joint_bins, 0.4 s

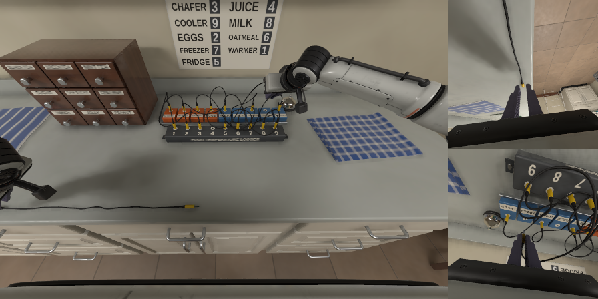R joints 85 37 -85 86 52 -61 53, 702 -178 115, 70 7 -71, -9 100 0, 9. L joints 117 92 -133 126 43 -105 -55, 306 582 50, -1 71 -71, -100 -2 0, 17. Torso joints 400. Base. Head 0 50. Camera 147 0 451, 64 0 -77, 0 -100 0

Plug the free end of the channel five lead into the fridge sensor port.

120 127 120 124 119 140 135 0 128 128 128 128 128 127 127 33 127 128 128 128 128 128
